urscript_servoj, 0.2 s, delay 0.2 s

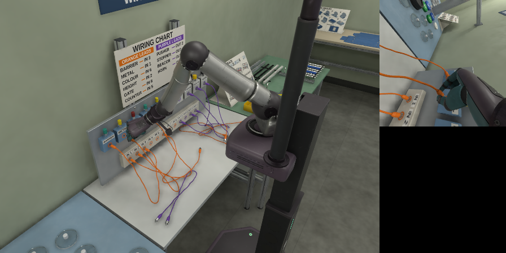R joints -40 54 -26 103 -47 -43 -3, 595 250 243, 59 -3 -81, 16 98 8, 2, tips 14 34 124, 16 59 125, 7 45 62, -10 43 55, -22 42 50. Torso joints 931. Base. Camera -252 930 1055, 49 -66 -58, -81 -59 0
servoj([-0.6921, 0.9374, -0.4590, 1.7935, -0.8150, -0.7459, -0.0601])
rq_move(249)
set_thumb([0.014, 0.034, 0.124])
set_index([0.016, 0.059, 0.125])
set_middle([0.007, 0.045, 0.062])
set_ring([-0.010, 0.043, 0.055])
set_little([-0.022, 0.042, 0.050])
set_torso([0.931])
set_base([0.000, 0.000, 0.0000])

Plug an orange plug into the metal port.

servoj([-0.6717, 0.9557, -0.4530, 1.7511, -0.8388, -0.7384, -0.0378])
rq_move(255)
set_thumb([0.015, 0.049, 0.119])
set_index([0.018, 0.045, 0.120])
set_middle([0.007, 0.045, 0.063])
set_ring([-0.010, 0.044, 0.055])
set_little([-0.021, 0.042, 0.051])
set_base([0.000, 0.000, -0.0001])
